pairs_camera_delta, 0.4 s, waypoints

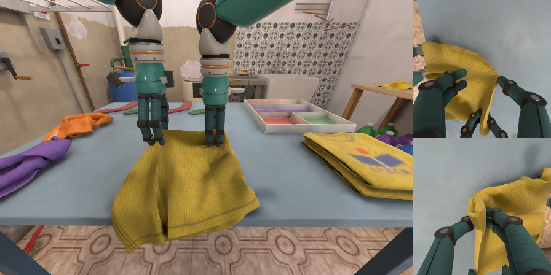R 17 3 367, 0 88 48, -1 48 -88, 4, tips 0 -13 146, 12 7 148, -12 8 148. L -109 -14 350, 0 88 48, 0 -48 88, 54, tips 0 36 146, 12 -35 147, -12 -35 147. Base. Head 0 29. Camera 247, 0 -88 -48

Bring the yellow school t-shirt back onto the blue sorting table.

R: position x=+0 y=+4 z=+31 rotation rx=+0.2 ry=+0.1 rz=+0.2 grip=-4 thumb thumb_x=+0 thumb_y=+17 thumb_z=-7 index index_x=+0 index_y=-15 index_z=-7 middle middle_x=+0 middle_y=-13 middle_z=-6 | L: position x=+0 y=+9 z=+39 rotation rx=+0.2 ry=+0.0 rz=-0.1 grip=-1 thumb thumb_x=+0 thumb_y=-1 thumb_z=+0 index index_x=+0 index_y=+0 index_z=+0 middle middle_x=+0 middle_y=+0 middle_z=+0
